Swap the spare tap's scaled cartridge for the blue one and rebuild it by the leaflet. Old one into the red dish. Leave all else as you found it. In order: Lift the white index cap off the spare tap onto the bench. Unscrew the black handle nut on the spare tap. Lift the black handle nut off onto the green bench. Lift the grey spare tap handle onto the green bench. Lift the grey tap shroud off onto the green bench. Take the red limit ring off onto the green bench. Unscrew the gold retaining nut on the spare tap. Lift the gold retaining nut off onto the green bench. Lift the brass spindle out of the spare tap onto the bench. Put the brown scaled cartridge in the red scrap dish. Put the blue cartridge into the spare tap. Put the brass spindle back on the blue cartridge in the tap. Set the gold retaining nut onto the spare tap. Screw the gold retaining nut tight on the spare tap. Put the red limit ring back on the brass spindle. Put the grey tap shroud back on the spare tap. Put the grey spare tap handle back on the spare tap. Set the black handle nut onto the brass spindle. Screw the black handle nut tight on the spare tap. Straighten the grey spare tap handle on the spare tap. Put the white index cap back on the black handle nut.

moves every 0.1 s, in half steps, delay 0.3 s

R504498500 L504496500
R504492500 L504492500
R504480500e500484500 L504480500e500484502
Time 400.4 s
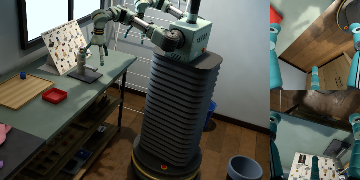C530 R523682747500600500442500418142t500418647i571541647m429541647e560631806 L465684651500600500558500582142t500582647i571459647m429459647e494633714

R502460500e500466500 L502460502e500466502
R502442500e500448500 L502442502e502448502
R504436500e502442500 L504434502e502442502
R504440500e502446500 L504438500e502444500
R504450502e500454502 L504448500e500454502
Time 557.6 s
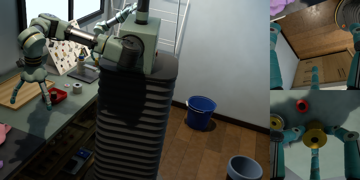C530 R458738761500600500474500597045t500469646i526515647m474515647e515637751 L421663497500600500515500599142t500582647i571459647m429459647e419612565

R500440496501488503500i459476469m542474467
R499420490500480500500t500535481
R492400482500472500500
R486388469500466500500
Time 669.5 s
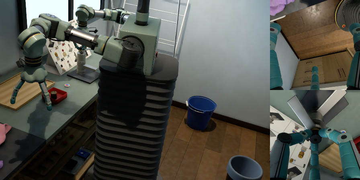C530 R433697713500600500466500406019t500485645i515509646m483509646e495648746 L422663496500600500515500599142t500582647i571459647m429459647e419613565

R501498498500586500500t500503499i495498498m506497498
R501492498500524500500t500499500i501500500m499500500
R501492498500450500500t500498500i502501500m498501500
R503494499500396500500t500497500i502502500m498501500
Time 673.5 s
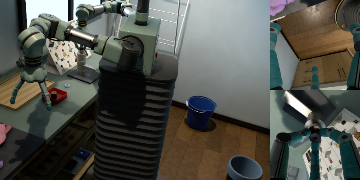C530 R433696713500600500405500531023t500481647i517510647m483510647e495631747 L421663496500600500515500599142t500582647i571459647m429459647e419613565

R501506498500638500500i472485481
R503506499498646499500t500521488e492510498
R503506499500646500500m526483481
R503506499500646500500
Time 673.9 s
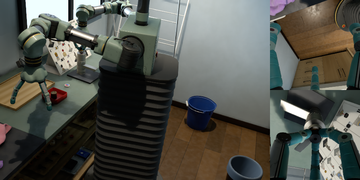C530 R433697713499600500416500554019t500484645i516508645m485510645e495632747 L422663496500600500515500599142t500582647i571459647m429459647e419613565

R503506499500646500500
R503506499498646499500
R503506499498646499500
R503506499498646499500
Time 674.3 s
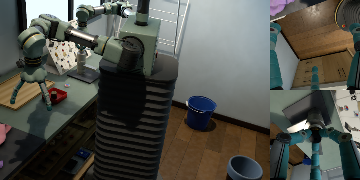C530 R433697713499600500486500599019t500484645i516508645m485510645e495634747 L421663496500600500515500599142t500582647i571459647m429459647e419613565

R503506499500646500500
R504506498498646499500
R504506498498646499500
R504506498498646499500
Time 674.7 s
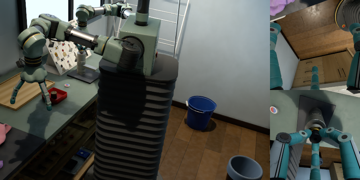C530 R433697713499600500567501574019t500484645i516508645m485510645e495637747 L421663496500600500515500599142t500582647i571459647m429459647e419613565

R503506499499646497500i472486481m525482482
R503506499499646497500
R503506499499646497500
R504506498500646500500
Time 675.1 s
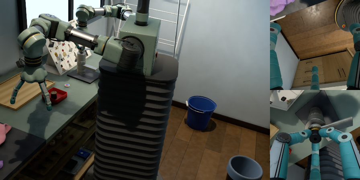C530 R433697713499600500599501484019t500484645i516508645m485510645e496640747 L421663496500600500515500599142t500582647i571459647m429459647e419613565

R504506498500646500500
R504506498500646500500
R504506498498646499500
R502506497498646499500
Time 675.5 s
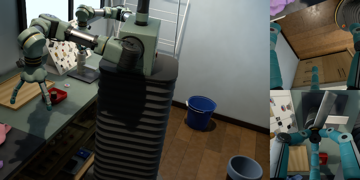C530 R433697714499600500551500414019t500484645i515509645m485509645e495643747 L421663496500600500515500599142t500582647i571459647m429459647e419613565

R501506498498646499500
R501506498500646500500
R503506499500646500500
R501504498500632500500t500514493i481490489m518488489
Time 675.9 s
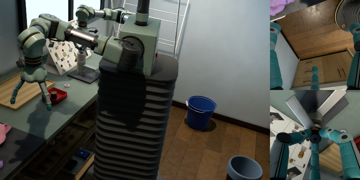C530 R433697713499600500466500406019t500484645i515509645m485509645e495647746 L421663496500600500515500599142t500582647i571459647m429459647e419613565

R501496498498586499500t500503499i495497498m505497498
R503492499498526499500t500499500i501500500m499500500
R503492499500450500500t500498500i502501500m498501500
R503494499502396501500t500497500i502502500m498501500
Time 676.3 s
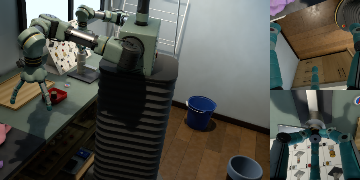C530 R433697713499600500406499465019t500483645i515509645m485509645e495652745 L422663496500600500515500599142t500582647i571459647m429459647e419613565

R502494497502364501500t500495500i504503500m496502500
R502494497500356500500t500493500i505504500m494503500
R502496497500354500500i505503501m495503501
R503496499500354500500t500496501
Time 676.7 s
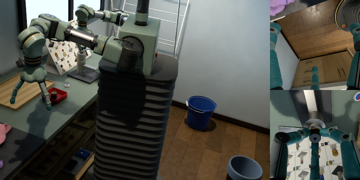C530 R433697713500600500411500454025t500480646i518510646m482510646e495651745 L421663497500600500515500599142t500582647i571459647m429459647e419613565

R503498499502356501500
R503496499500356500500i501500500
R502498497500354500500
R501496498500354500500
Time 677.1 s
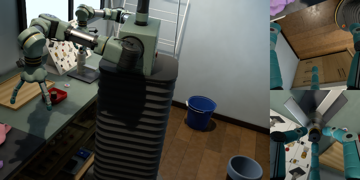C530 R433696713500600500468500405037t500474646i522513646m477513646e495646746 L421663496500600500515500599142t500582647i571459647m429459647e419613565

R501498498502354501500m499500500
R501496498502356501500
R501498498500354500500
R503496499500354500500
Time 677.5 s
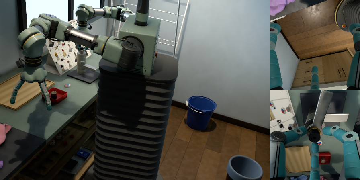C530 R433696713500600500553500415039t500472647i524514646m477514647e495642747 L421663497500600500515500599142t500582647i571459647m429459647e419613565

R503498499500354500500
R504496498500354500500
R502496497500354500500
R501496498500354500500
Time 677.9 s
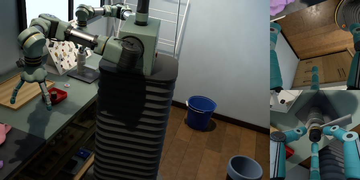C530 R433696713500600500600500499039t500472647i524514646m476514647e495639747 L421663496500600500515500599142t500582647i571459647m429459647e419613565

R501498498499356502500
R503498499500356500500
R504496498500354500500
R504496498500354500500
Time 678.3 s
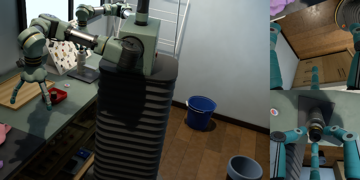C530 R433696713500600500564500577040t500472647i524514646m476514647e495636747 L421663496500600500515500599142t500582647i571459647m429459647e419613565

R502496497500354500500
R501498498500354500500
R501498498500354500500
R501496498500368500500t500506500i496498500m504498500
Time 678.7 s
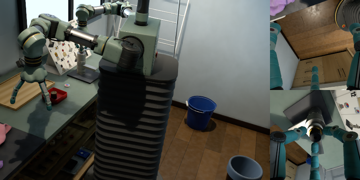C530 R433696713500600500481500598040t500472647i524514646m476514647e495633747 L421663497500600500515500599142t500582647i571459647m429459647e419613565

R503496499500412500500
R502496497499458502500t500506500i496498500m504498500
Rt500506500i496498500m505498500
R502498497500498500500t500506500i496498500m504498500
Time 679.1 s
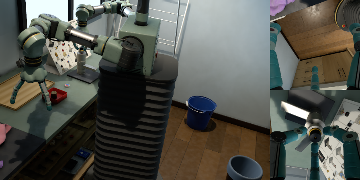C530 R433696713500600500412500548038t500473647i523513646m476513647e495631747 L421663496500600500515500599142t500582647i571459647m429459647e419613565

Rt500506500i496498500m504497500
Rt500501500i496497500m500499500
Rt500503498i497498498m504498498
R503496499t500513493i486492492m516491491
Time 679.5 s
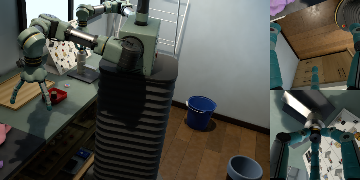C530 R433696713500600499405500531025t500481647i518511647m482511647e495631747 L421663496500600500515500599142t500582647i571459647m429459647e419613565

R503490499500502500500t500520490i479488487m524487486
R503486499500508500500t500518491m522487487
R501486498502522501500t500518491i479487487
R501486498501544503500t500520489i476486484m524486484
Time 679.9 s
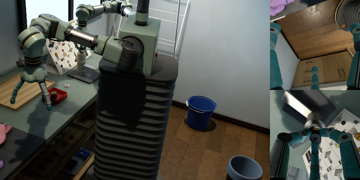C530 R433696713500600500405500531021t500483647i516510646m483510646e495631747 L421663496500600500515500599142t500582647i571459647m429459647e419613565

R502486497501578503500t500522487i473485481m527485482
R502486497499608502500t500524486i471485480m528484480
R499486497500626500500
R501488498500630500500i470485479
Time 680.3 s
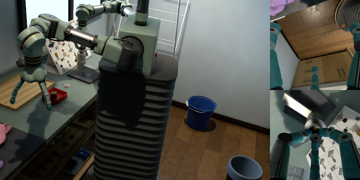C530 R433696713501600500408501538020t500484646i517509646m484509646e495631747 L421663497500600500515500599142t500582647i571459647m429459647e419613565

R501486498500630500500e492504498
R501486498502632501500
R501486498502632501500
R503486499502632501500
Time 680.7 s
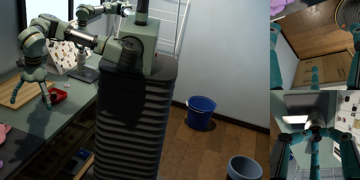C530 R433696713500600499457501590019t500484646i517508646m484509646e495633747 L421663497500600500515500599142t500582647i571459647m429459647e419613565

R503486499500632500500
R503486499500632500500
R504486498500632500500
R504486498502630501500
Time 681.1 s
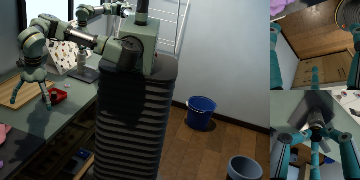C530 R433696713500600500535500594019t500484646i517508646m484509646e495635747 L421663497500600500515500599142t500582647i571459647m429459647e419613565

R505486499502630501500
R504486498500632500500
R506486497500632500500
R505486496500632500500
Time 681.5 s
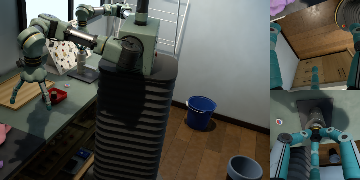C530 R433696713500600499591500540019t500484646i517508646m484508646e495637747 L421663497500600500515500599142t500582647i571459647m429459647e419613565

R505488496500632500500
R505486496500618500500i470486479m528486481
R505486496500578500500
R505488496
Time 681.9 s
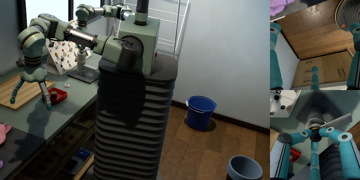C530 R433696714499600500593500463019t500484646i517508646m484508646e496640747 L421663497500600500515500599142t500582647i571459647m429459647e419613565

R505488496500510500500
hold
hold
R505488496500548500500
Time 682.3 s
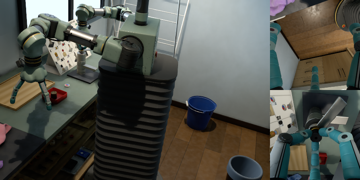C530 R433696714499600500560500420019t500485646i517508646m485510646e496642747 L421663497500600500515500599142t500582647i571459647m429459647e419613565

R505488496500598500500i469488479m527483480
R505488496498636499500
R505488496498638499500i467491479m526480480
R503488495498608499500
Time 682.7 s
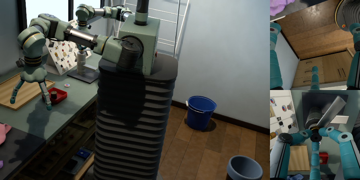C530 R433696714499600500559500419019t500485646i517508646m485510646e496643747 L421663497500600500515500599142t500582647i571459647m429459647e419613565

R503488495500570500500
R501488494500534500500
Rt501521487i467492479m526479479
hold
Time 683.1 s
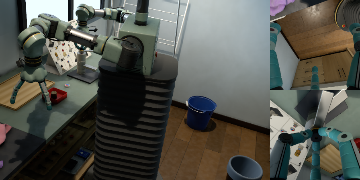C530 R433696714499600500487500401019t500486646i517506646m485512646e496646746 L421663497500600500515500599142t500582647i571459647m429459647e419613565

R503488495500500500500t501522487i466493479
hold
R503488495500504500500
R500488496500526500500
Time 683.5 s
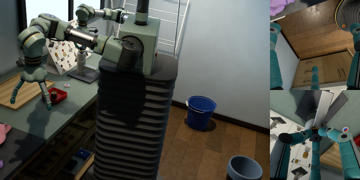C530 R433696714500600500465500406019t500485646i517507646m485511646e495647746 L421663497500600500515500599142t500582647i571459647m429459647e419613565

R500488496500548500500
R500490496500554500500
R500490496500544500500
R500490496500526500500t501520488m529483479
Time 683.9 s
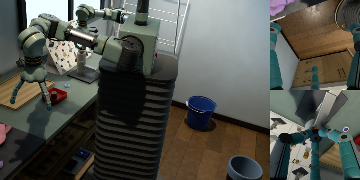C530 R433696714500600500461500408018t500486646i516508646m483510646e495647746 L421663497500600500515500599142t500582647i571459647m429459647e419613565

R499490497t500520488i476484481m530486479
hold
hold
R499494497502500501500t500511494i486493492m516492491
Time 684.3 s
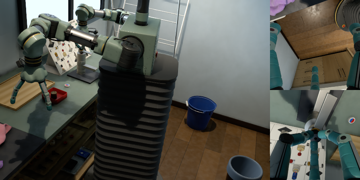C530 R433696713500600500437500422014t500488645i512509645m483507646e495649746 L422663497500600500515500599142t500582647i571459647m429459647e419613565

R500498496t500501500i499501500m500499500
Rt500500499i499502500m499500500
R500498496500506500500t500499499i500502500m498501500
R499500497500540500500t500499498i501503499m498501499
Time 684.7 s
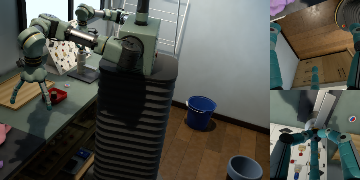C530 R433696714500600500436500423015t500487645i514507645m483507646e495649746 L421663497500600500515500599142t500582647i571459647m429459647e419613565

R501502498500572500500t500492499i505505499m495504499
R502510497500568500500t500481500i515510500m488509500
R504518498t500479500i515509500m491508500
R504524498t500489501i509504501
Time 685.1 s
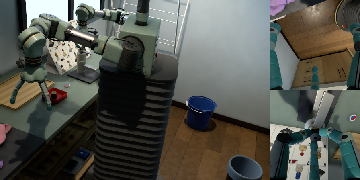C530 R433695713500600500431500428023t500483646i517509646m480509647e495649745 L422663496500600500515500599142t500582647i571459647m429459647e419613565

R504522498t500503501i498498501m504498500
R504514498500502500500t500503501i497498501m504498501
Rt500505500i496497500m504498500
Rt500505500i495497500m505498500
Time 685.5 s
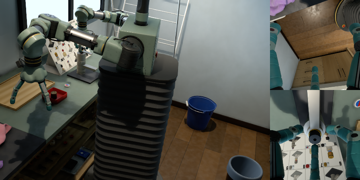C530 R433698713500600500412500452056t500463646i531518646m470517646e495652745 L421663496500600500515500599142t500582647i571459647m429459647e419613565

R501498498500498500500t500505500m505497500
R501498498500494500500t500505500i496497500
R502498497500492500500t500505500i495497500m505497500
R504498498500490500500t500505500i495497500m501500500
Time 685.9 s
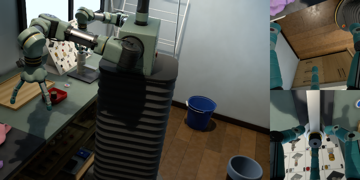C530 R433700713500600500412500453046t500468647i527516647m474515647e495653745 L421663496500600500515500599142t500582647i571459647m429459647e419613565

R503496499500490500500t500503499i496498498m504498498
R503496499500490500500t500507497i490494495m511494495
R503496499502490501500t500507497i490494495m512493495
Rt500501500i498499500m502499500
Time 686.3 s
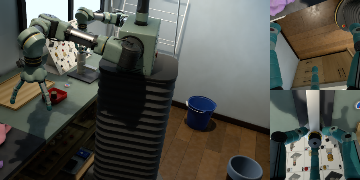C530 R433701713500600500413500450035t500474647i522513647m479512647e495653745 L421663496500600500515500599142t500582647i571459647m429459647e419613565

R503498499500498500500t500498501i503502501m497502501
Rt500496501i504503501m494503501
R501502498500500500500t500493501i506504501m493504501
Rt500491500i508505500m491505500
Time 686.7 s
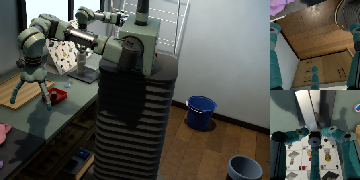C530 R433700713500600500417500444029t500477646i520511646m481511646e495652745 L421663496500600500515500599142t500582647i571459647m429459647e419613565

hold
Ri504502500m496502500
hold
hold
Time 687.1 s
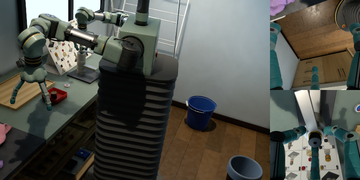C530 R433700713500600500417500444043t500471647i525515647m475515647e495653745 L421663496500600500515500599142t500582647i571459647m429459647e419613565

Rt500504500i496498500m504498500
Rt500505500i495497500m505497500
Rt500505500m505497500
Rt500505500i495497500m505497500
